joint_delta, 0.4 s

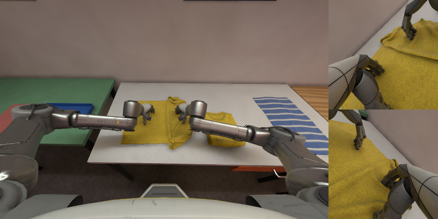R joints 38 44 -65 118 19 -69 62, 572 -108 837, 0 0 -100, 94 34 0, 73, tips 11 7 134, 25 96 135, 6 97 135, -11 92 132. L joints 53 50 -85 118 19 -61 79, 573 102 837, 0 0 -100, -94 35 0, 91, tips 10 3 134, 25 -104 135, 6 -105 135, -12 -105 131. Torso joints 757. Base. Head 0 50. Camera 132 0 1451, 64 0 -77, 0 -100 0

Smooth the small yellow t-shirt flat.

R499500500498500501500499t499500500i500500501m500498500r500498500 L496510501499502510495501t500500500i500500500m500500500r500500500 B500500500
